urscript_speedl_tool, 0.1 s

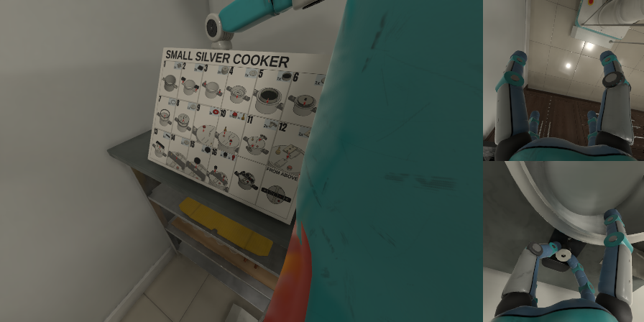R -65 197 640, 0 100 0, -77 1 -63, 16, tips 0 -14 123, 78 0 121, 0 16 123, -79 0 120. L -343 122 -232, 0 100 0, 87 0 50, 126, tips 0 73 123, 73 0 123, 0 -73 123, -73 0 123. Base. Head -60 38. Camera 290, 0 62 79, 100 0 0

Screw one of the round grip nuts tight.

speedl(in_tool([0.000, 0.000, 0.000, 0.00, 0.00, 0.00]), a=5) # right
rq_move(242) # right
set_thumb([0.000, -0.133, 0.070]) # right
set_index([0.009, 0.000, 0.001]) # right
set_middle([0.000, 0.158, 0.093]) # right
set_ring([-0.020, 0.000, -0.015]) # right
speedl(in_tool([0.000, 0.000, 0.000, 0.00, 0.00, 0.00]), a=5) # left
rq_move(0) # left
set_thumb([0.000, 0.000, 0.000]) # left
set_index([0.000, 0.000, 0.000]) # left
set_middle([0.000, 0.000, 0.000]) # left
set_ring([0.000, 0.000, 0.000]) # left
set_base([0.000, 0.000, 0.00])
set_head([0.00, 0.00])
